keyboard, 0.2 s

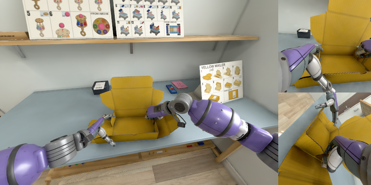R 80 446 357, 3 93 36, -99 -1 10, 0, tips 17 37 106, 20 51 104, 6 46 62, -10 44 55. L -130 432 280, 63 74 24, 24 11 -96, 96, tips 16 28 114, 25 -121 115, 2 -124 115, -13 -122 112. Base. Head -6 35. Camera 479, 0 58 82, 100 0 0

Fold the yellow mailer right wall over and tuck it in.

L> f5 i4 j1 thumb -1 -1 0 index -1 1 0 middle 1 1 0
